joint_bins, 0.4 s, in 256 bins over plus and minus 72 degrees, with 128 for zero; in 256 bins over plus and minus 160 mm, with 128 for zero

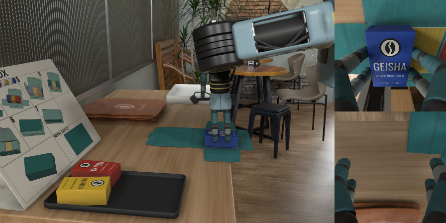R joints 90 58 -98 99 -91 82 119, 488 -282 107, 0 0 -100, -21 98 0, 112, tips 19 -67 131, 19 66 131, -19 66 131, -19 -66 131. L joints 79 19 -99 102 -100 79 6, 378 -1 37, -6 -2 -100, 21 -98 0, 54, tips 19 35 131, 19 -36 131, -19 -36 131, -19 35 131. Torso joints 705. Base. Camera 206 927 354, 34 -90 -25, -94 -35 -1

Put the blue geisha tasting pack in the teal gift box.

128 128 128 128 128 128 128 255 128 128 128 128 128 128 128 128 128 128 128 128 128 128 128 128 128 128 128 130 128 140 129 128 111 131 128 112 131 128 144 131 128 128 128 128
